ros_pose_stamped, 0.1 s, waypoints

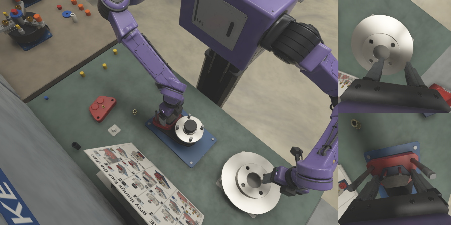R 374 51 78, 0 0 -100, -100 -2 0, 85. L 313 516 131, 0 0 -100, -34 94 0, 58. Base. Camera 671 292 888, -34 -28 -90, -71 70 5
right_pose: {position: {x: 0.3738, y: 0.0513, z: 0.0780}, orientation: {x: -0.714, y: 0.700, z: 0.001, w: 0.002}}
right_gripper: {position: 0.0850}
left_pose: {position: {x: 0.3128, y: 0.5160, z: 0.1308}, orientation: {x: -0.173, y: 0.985, z: 0.000, w: 0.000}}
left_gripper: {position: 0.0580}
base: {forward: 0.0000, left: 0.0000, turn_left: 0.000}

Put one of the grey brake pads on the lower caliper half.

right_pose: {position: {x: 0.3736, y: 0.0512, z: 0.0751}, orientation: {x: -0.711, y: 0.703, z: -0.001, w: -0.002}}
right_gripper: {position: 0.0750}
left_pose: {position: {x: 0.3138, y: 0.5160, z: 0.1301}, orientation: {x: -0.174, y: 0.985, z: 0.000, w: -0.001}}
base: {forward: -0.0001, left: 0.0000, turn_left: 0.000}
